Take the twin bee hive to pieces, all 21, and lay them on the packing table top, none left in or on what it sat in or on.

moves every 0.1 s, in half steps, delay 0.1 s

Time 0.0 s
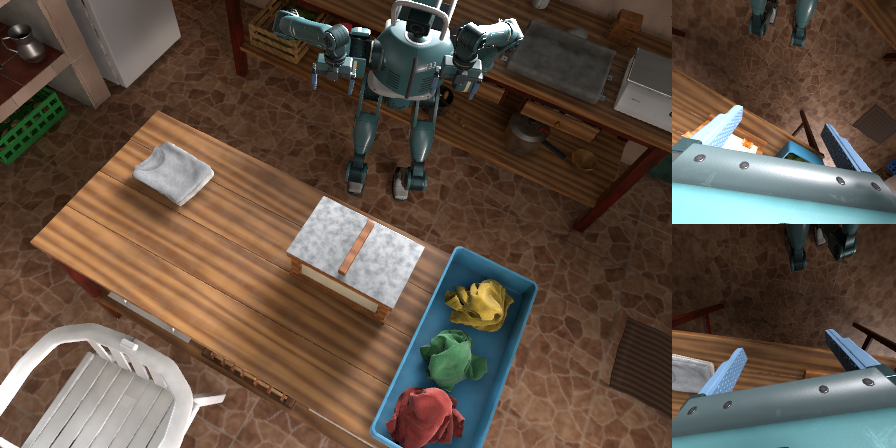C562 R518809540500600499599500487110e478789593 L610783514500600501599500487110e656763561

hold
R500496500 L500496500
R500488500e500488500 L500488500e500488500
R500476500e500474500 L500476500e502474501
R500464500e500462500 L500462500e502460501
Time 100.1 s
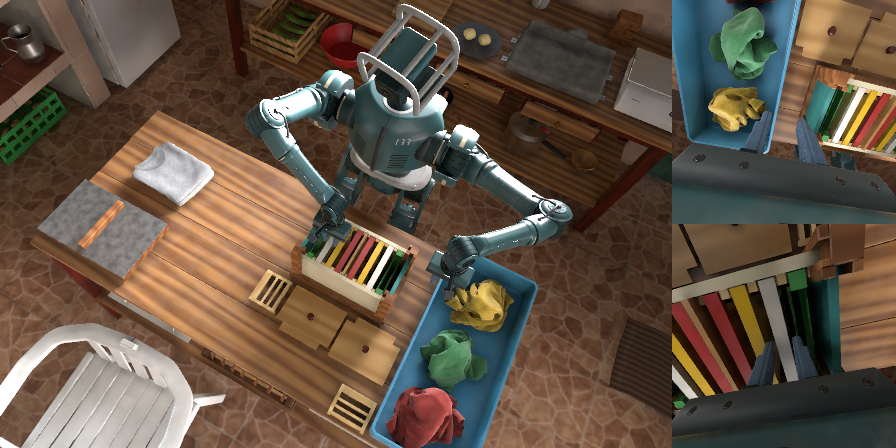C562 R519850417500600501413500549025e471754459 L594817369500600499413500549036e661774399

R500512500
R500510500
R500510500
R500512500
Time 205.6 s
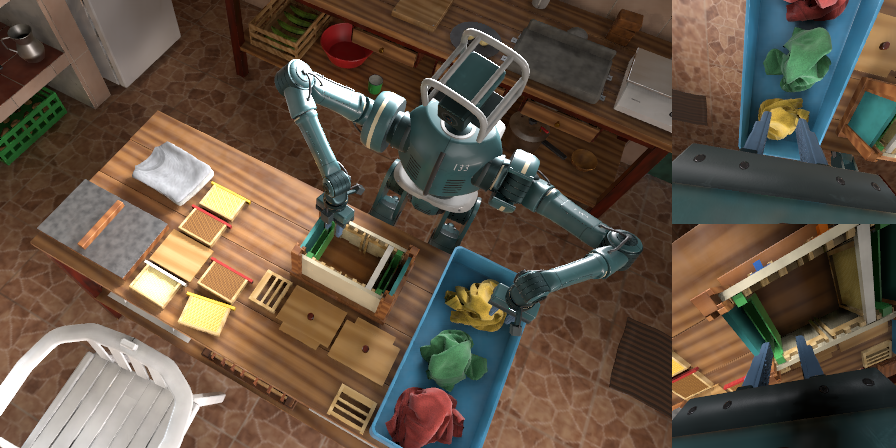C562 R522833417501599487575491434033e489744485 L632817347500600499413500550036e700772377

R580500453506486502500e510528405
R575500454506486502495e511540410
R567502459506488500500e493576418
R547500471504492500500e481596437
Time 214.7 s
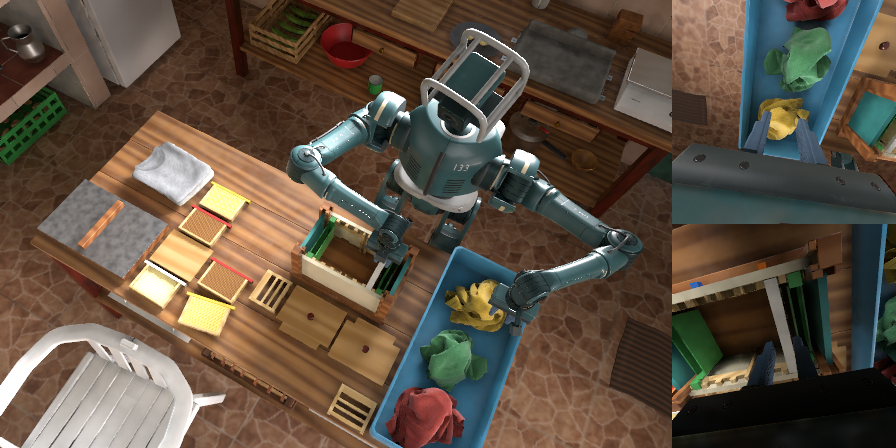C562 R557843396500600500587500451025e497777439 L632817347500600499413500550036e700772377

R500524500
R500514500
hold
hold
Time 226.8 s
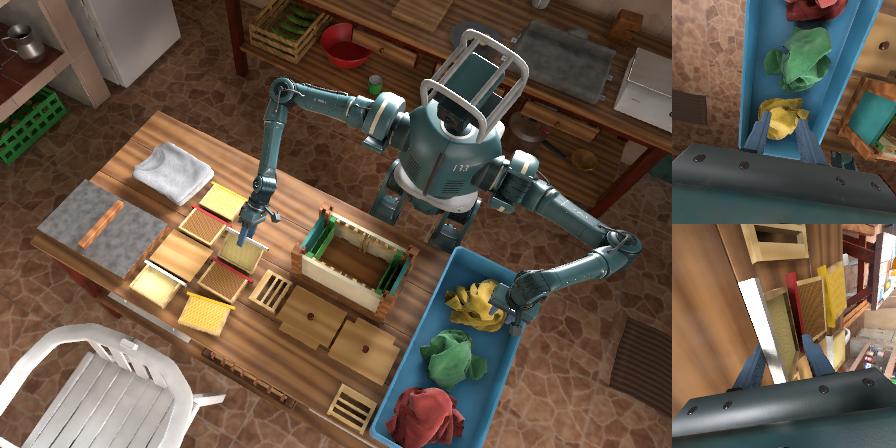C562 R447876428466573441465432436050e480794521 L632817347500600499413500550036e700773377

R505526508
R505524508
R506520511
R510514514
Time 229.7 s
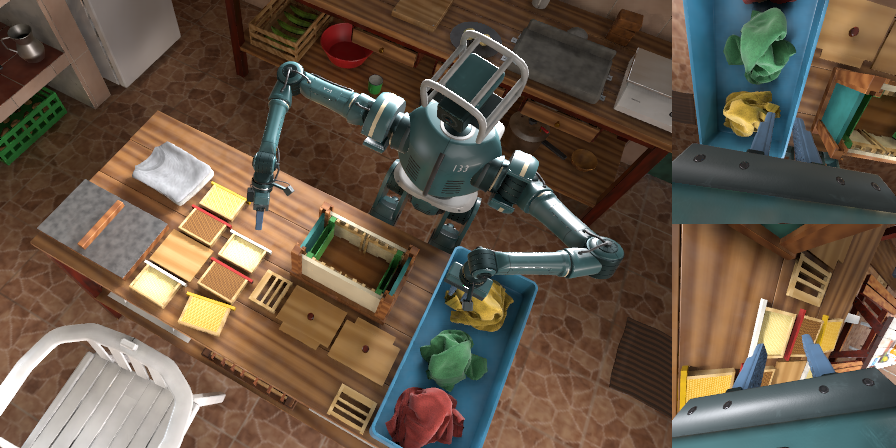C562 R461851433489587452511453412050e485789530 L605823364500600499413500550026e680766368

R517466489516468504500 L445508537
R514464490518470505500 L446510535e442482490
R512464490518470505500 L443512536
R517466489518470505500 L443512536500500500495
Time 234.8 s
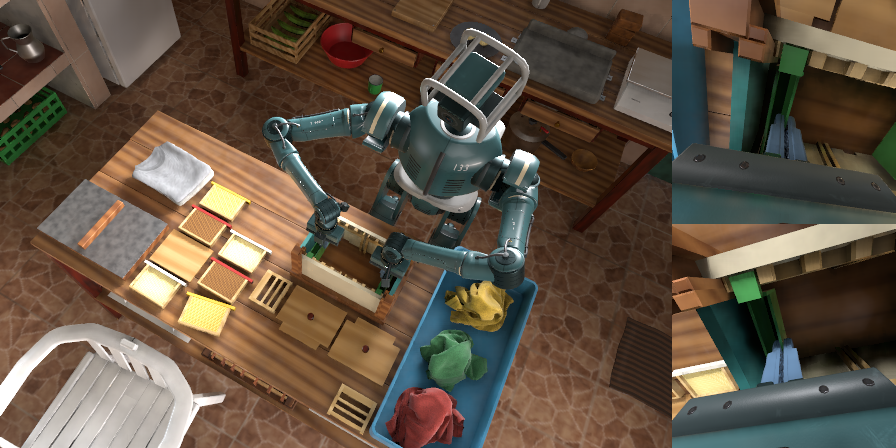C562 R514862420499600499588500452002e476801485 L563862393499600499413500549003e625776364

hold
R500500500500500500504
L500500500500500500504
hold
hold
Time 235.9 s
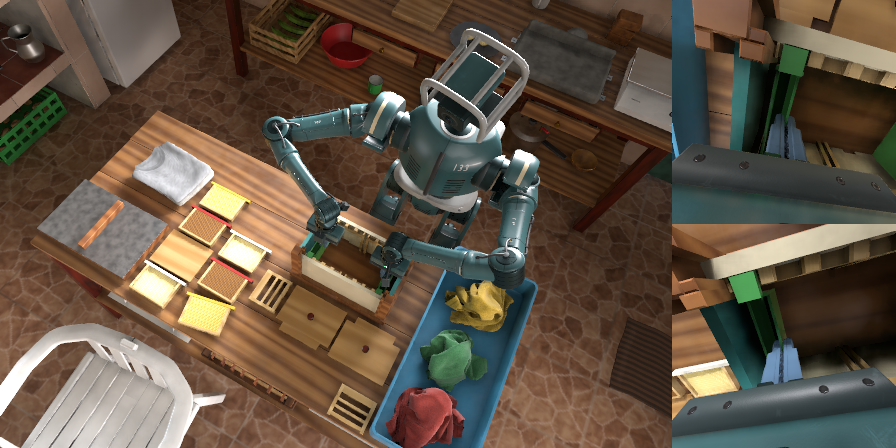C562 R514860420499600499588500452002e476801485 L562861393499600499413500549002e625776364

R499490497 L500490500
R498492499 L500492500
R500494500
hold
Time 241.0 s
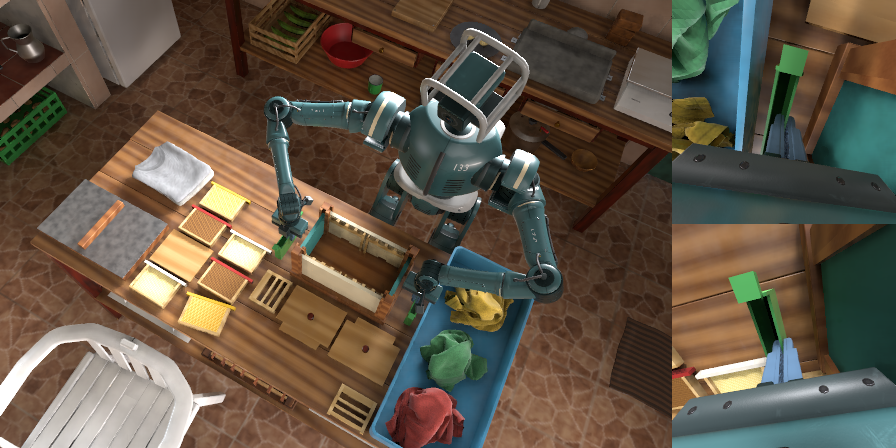C562 R486872432500600500587500451002e476799504 L589875379500600499413500549002e653786358

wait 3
R500500500
R500502500 L500500500
R500506500
R500510500
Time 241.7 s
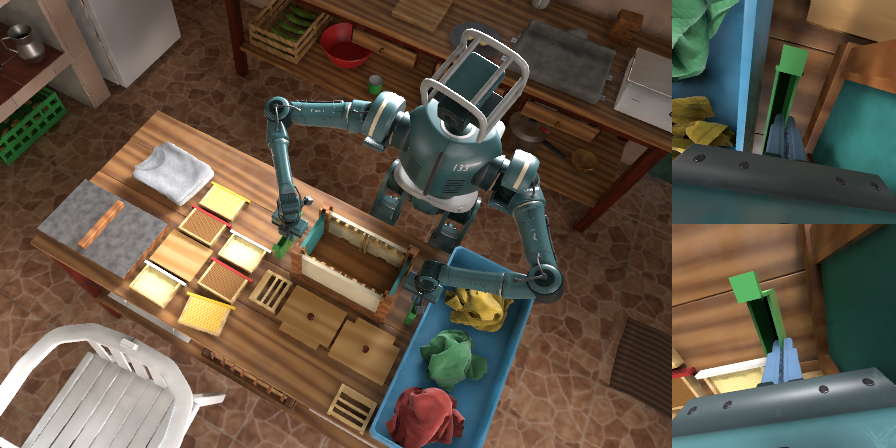C562 R486873432500600500587500451002e476799504 L589875379500600499413500549002e653786358

R500510500
R500508500
R500508500
R500500500
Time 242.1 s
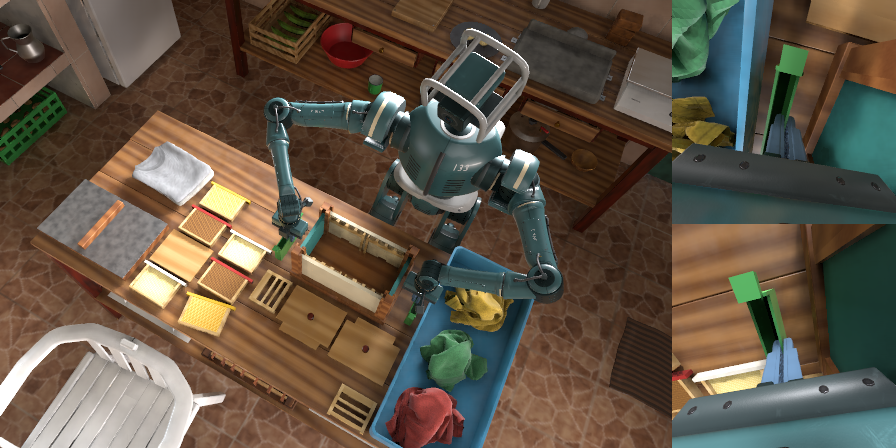C562 R486875432500600500587500451002e476800503 L589875379500600499413500549002e653786358

hold
hold
hold
hold
hold
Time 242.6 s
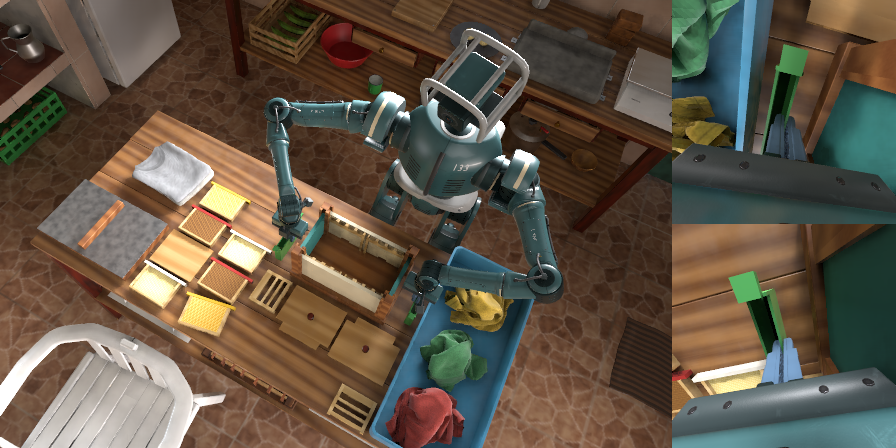C562 R486875432500600500587500451002e476800503 L589875379500600499413500549002e653786358

R500500500500500500514 L500500500500500500515
R500500500500498500509 L500500500500500500509
hold
R500500500500500500500
hold
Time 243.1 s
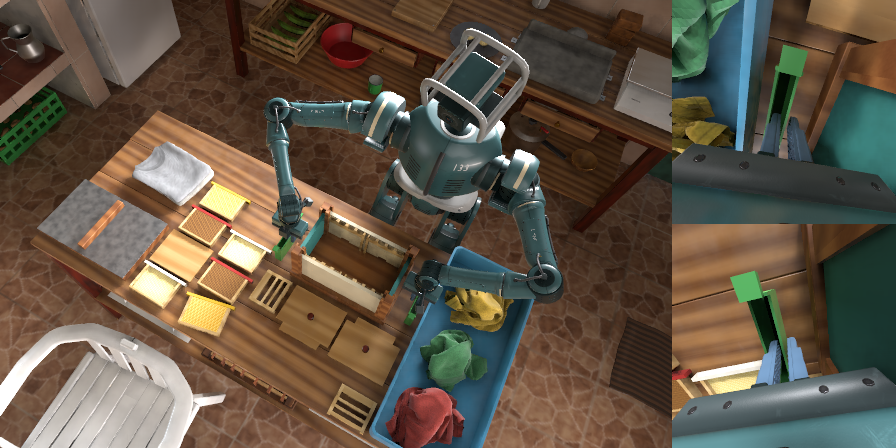C562 R486875432500600500587500452011e476800503 L589875379500600499413500549011e653786358

hold
R500490500 L500490500
R500478500 L501478498
R500468500 L501468498
R499464502 L502464501
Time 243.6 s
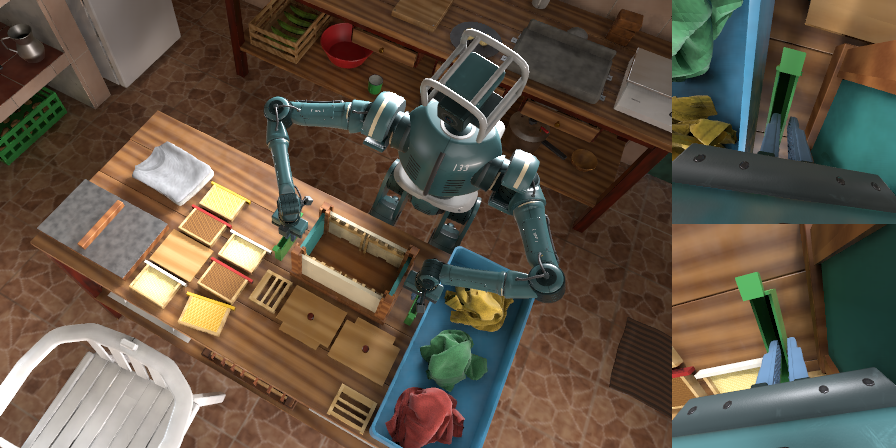C562 R486872432500600499587500451011e476799504 L589872378500600499413500549011e654785358

R500462500 L499462502
R500460500 L498460499
R500458500 L498460499
R499460502 L500464500
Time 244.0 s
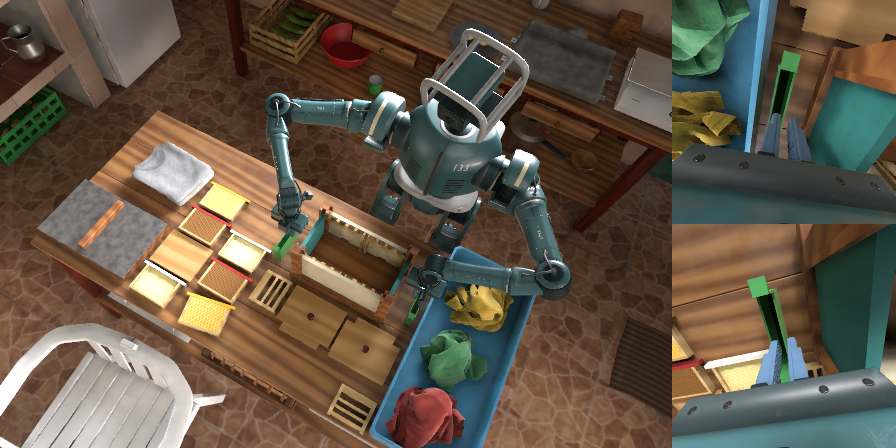C562 R486864432500600500587500451011e476797505 L589864379500600499413500549011e656781359

R500474500 L500476500
hold
hold
hold
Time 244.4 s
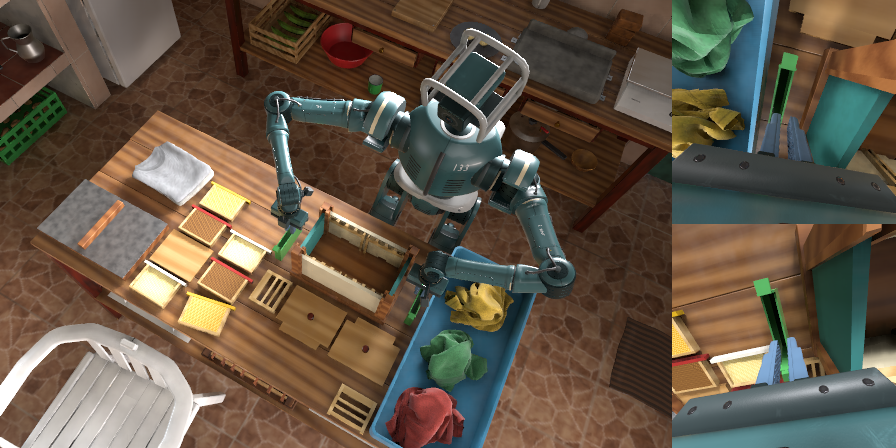C562 R486859432500600500587500451011e476796506 L589860379500600499413500549011e657779359

R501462496500508500503 L500490500
R504426495500516500507 L502480501
R507406492500520500500 L503472499
R512410492500522500503 L504470500
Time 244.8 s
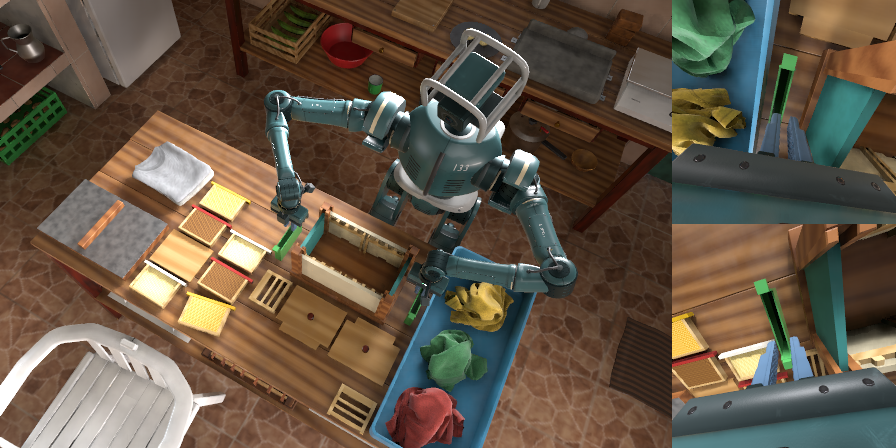C562 R486849431500600499584500445018e476794506 L589857379500600499413500549011e657778359

R520426482500526500500 L503468499
R527446474500530500500 L503468499e509480505
R532470467500534500500e496492455 L503470499502500501500
R533490465500534500504 L504470500
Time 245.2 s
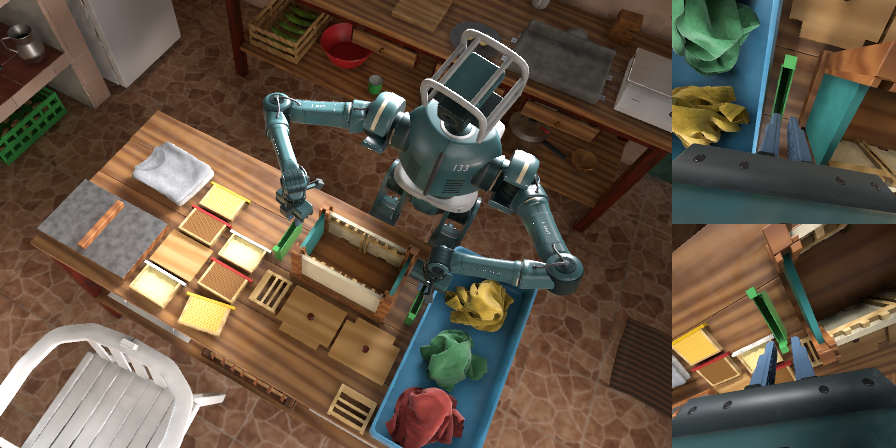C562 R491835427499600499571500430021e475792501 L590851378500600499413500549011e659774360

R535500464500534500500 L504470500
R535504464500534500500 L508472501500500500500
R533502463500536500500 L509470499
R535502464500536500503 L511470500500500500505
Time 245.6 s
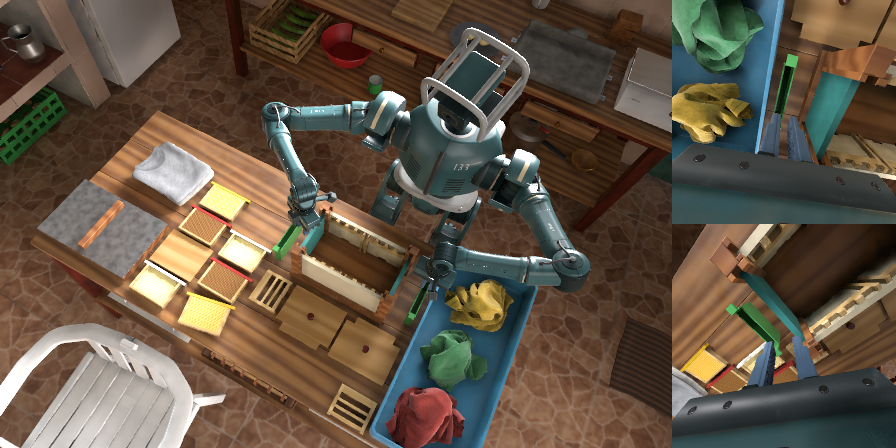C562 R498835420499600500552500414025e475792491 L591844378499600500413500549011e662771361

R535500464500534500500 L513472501
R535500464500534500500 L515474499
R535500464498534499500e507494453 L518474498
R535500464498534499504 L520476497
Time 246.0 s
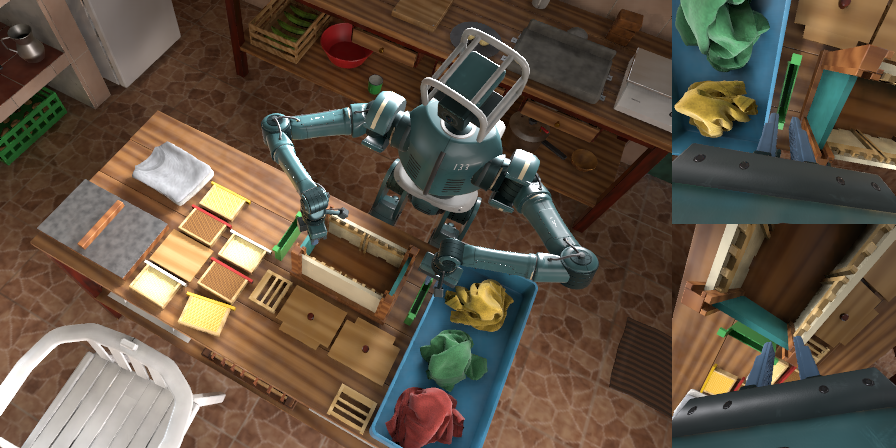C562 R505835412499600500528500404028e475793481 L594839378499600500413500549016e666769362

R535498464500534500500 L522478498
R535498464500534500500 L522480498500500500505
R533500463500534500500 L522482498
R533500463498536499503 L523482496500500500505
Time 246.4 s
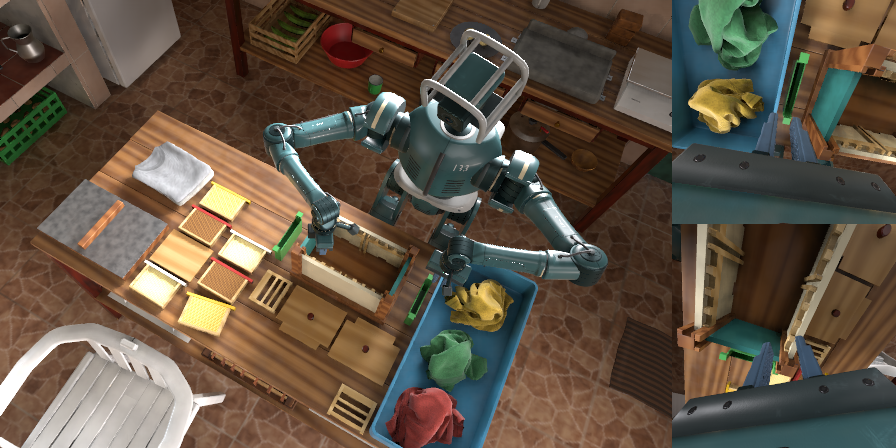C562 R512835405499600500504500400032e477792471 L599834378499600500413499549021e671768364

R535500464498536499500 L521482495
R535498464500534500500 L520484497
R534500462500534500500 L520484499
R534502462500534500504 L520486499500500500503
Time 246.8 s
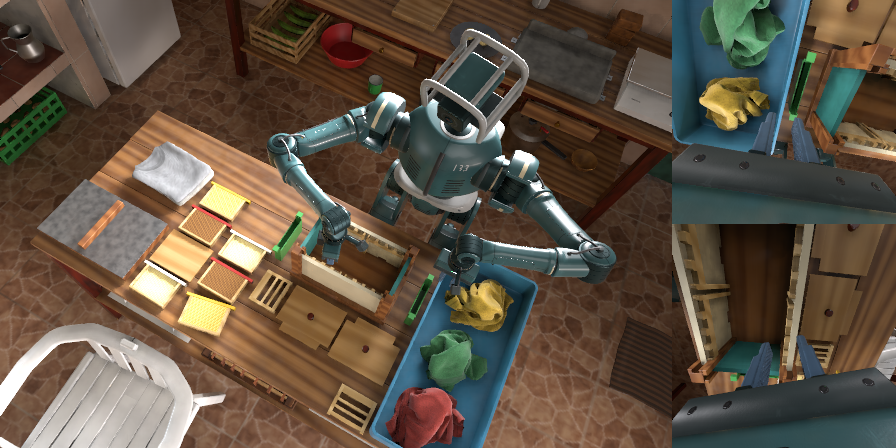C562 R520835397499600500478500402035e481792461 L603830377499600500413499549024e677768366

R535504464500534500500 L517488500
R532506467500532500500 L515488499e516492508
R525524475498524499500 L513488499
R515542484498516499500 L513490499
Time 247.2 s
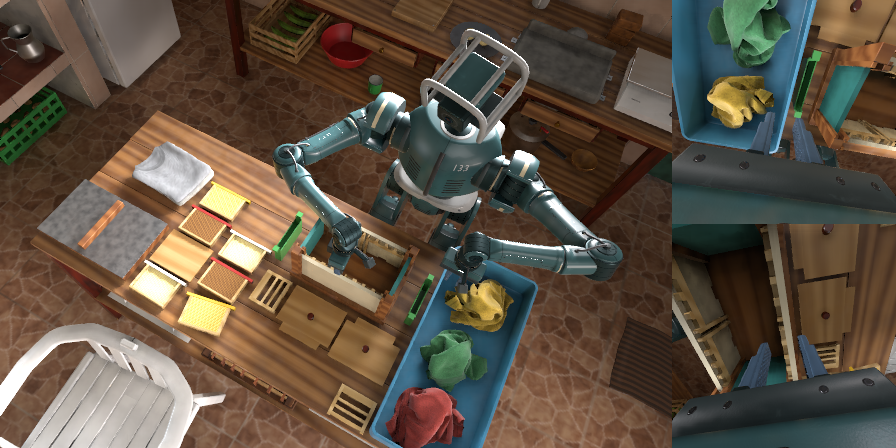C562 R526836389499600501456500410039e486792452 L607828377499600499413499549027e681767367

R507548492 L513492499
R502540494 L511492498500500500503
R500534500 L509492499
R499526502 L509494499
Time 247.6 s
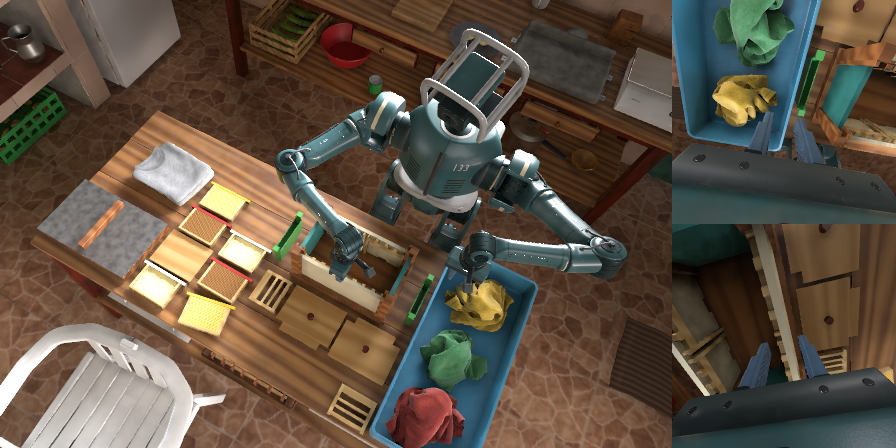C562 R528845388499600500452500412039e487796450 L609826376499600500413499549030e684767369

R499514502
R500504500 L502498501
hold
L500500500
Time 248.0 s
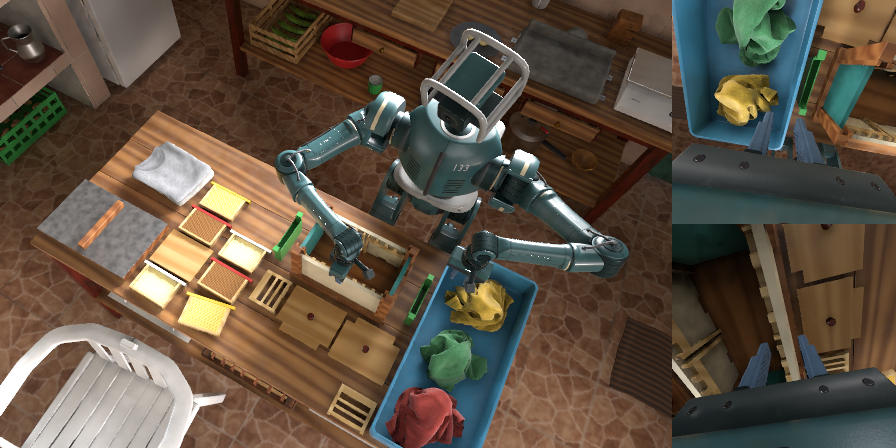C562 R528848388499600500452500412039e487798451 L610825376499600499413499549030e685767369

hold
hold
R500506500
R500514500500500500503
R500522500
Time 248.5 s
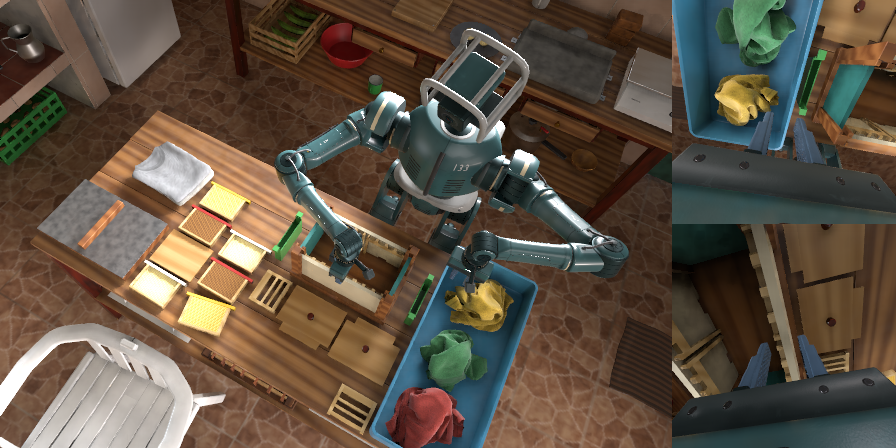C562 R528849388499600500452500412042e487798451 L610825376499600500413499549030e685767369

R500526500500502500493
R500528500
R500526500
R500522500
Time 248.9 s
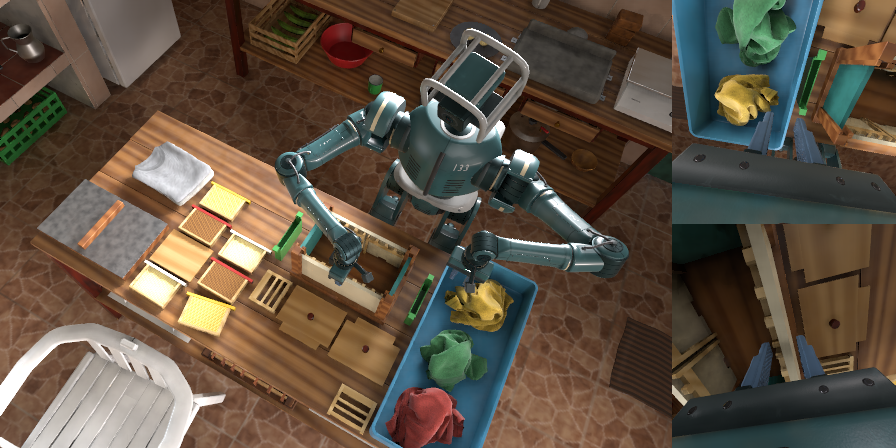C562 R528854388500600500451500413035e487800451 L610825376499600500413499549030e685767369

R500516500
R500514500
R500510500
R500506500500500500503
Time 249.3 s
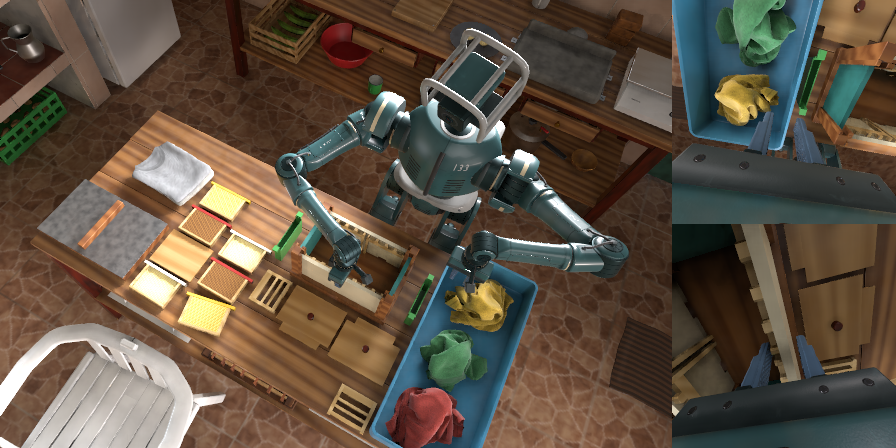C562 R528857388500600500451500413035e487802451 L610825376499600500413499549030e685767369

hold
R500500500500500500496
hold
hold
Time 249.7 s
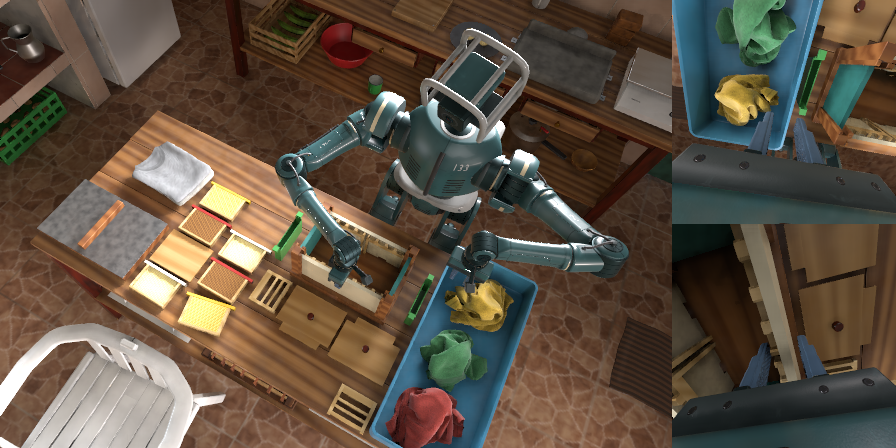C562 R528858388500600500451500413034e487802451 L610825376499600500413499549030e685767369

hold
hold
R500500500500500500466
hold
hold
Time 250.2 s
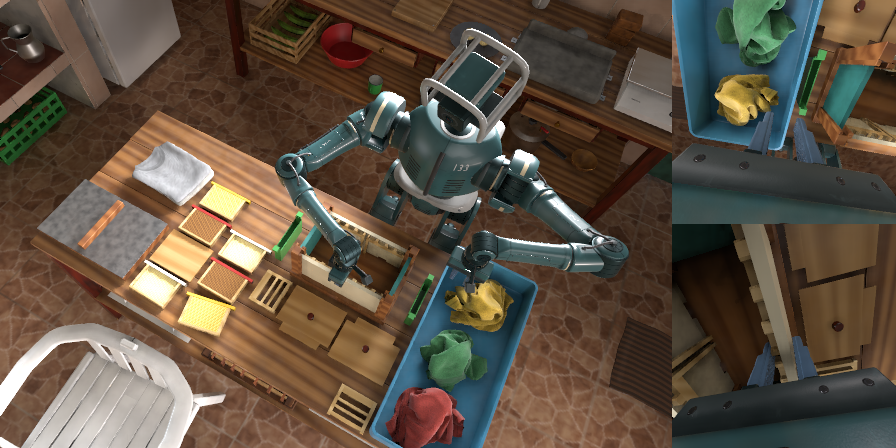C562 R528858388500600500451500413022e487802451 L610825376499600499413499549030e685767369

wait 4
R497496497
R497492497
R497488497
R499486497
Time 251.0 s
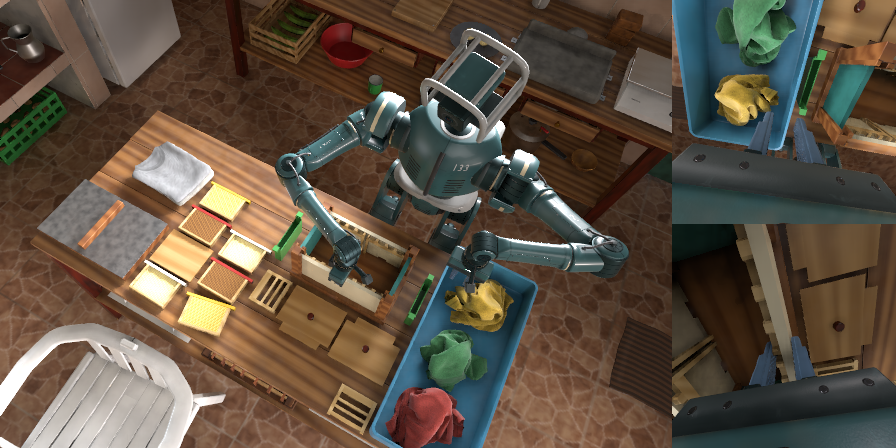C562 R528857388500600501451500413022e487802451 L610825376499600500413499549030e685767369

R498486499
R498488499
hold
hold
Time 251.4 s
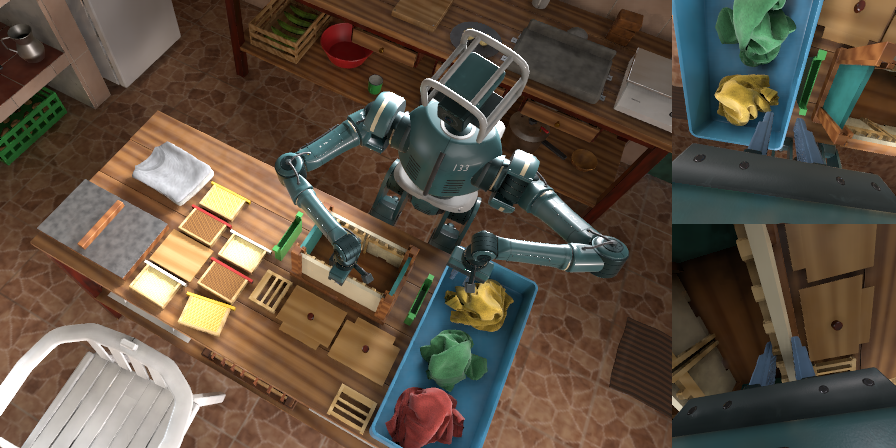C562 R528855388500600500451500413022e487801451 L610825376499600500413499549030e685767369

hold
R498484499
R499470497
R499458497
R499452497
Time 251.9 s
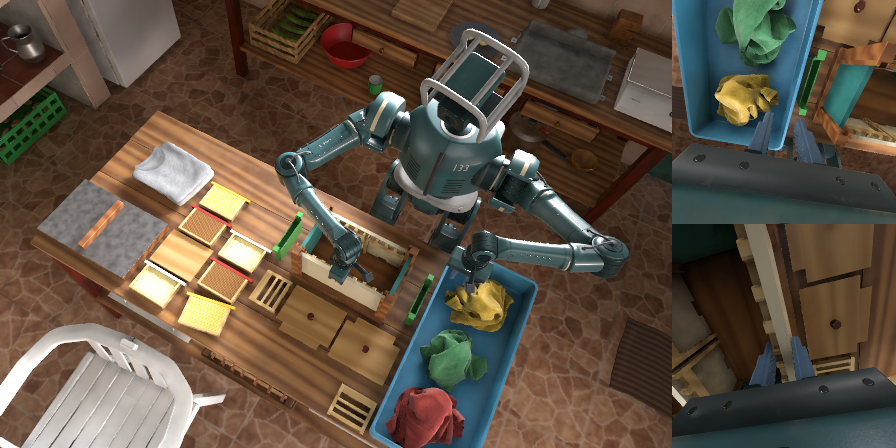C562 R528853388500600500451500413022e487800451 L610825376499600500413499549030e685767369

R499448497
R499446497
R499446497
R501446498
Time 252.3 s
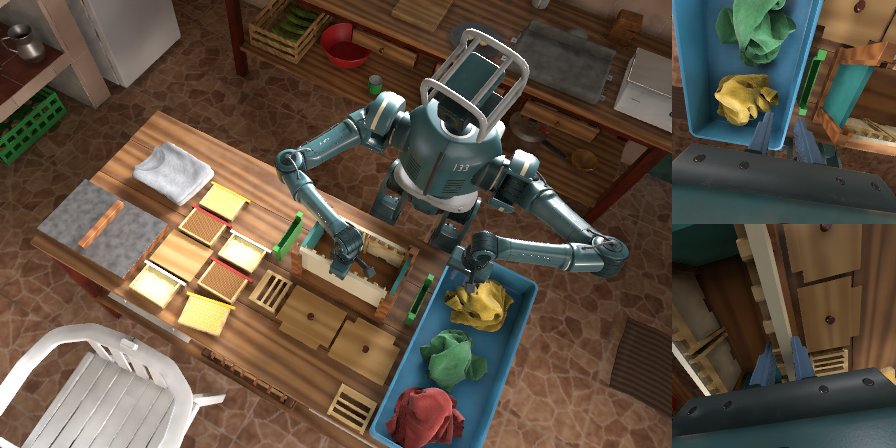C562 R528842388500600501451500413022e487795450 L610825376499600500413499549030e685767369

R500444500
R498446499
R498446499
R498446499e500460500
